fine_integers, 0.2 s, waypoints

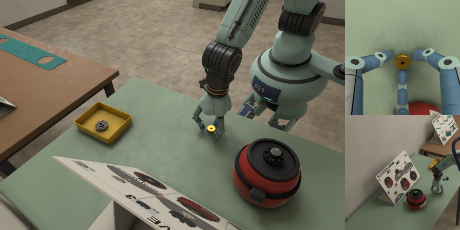R 460 89 20, 0 0 -100, -70 71 0, 40, tips 0 -28 147, 24 14 147, -24 14 147. Camera 804 402 537, -37 -60 -71, -83 56 -4
45965,8928,1982,11957,-29034,45,3975,0,-2771,14666,2424,1399,14684,-2419,1395,14681

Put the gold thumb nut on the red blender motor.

46048,8865,1544,11959,-29041,47,3949,0,-2767,14670,2364,1349,14686,-2368,1345,14682
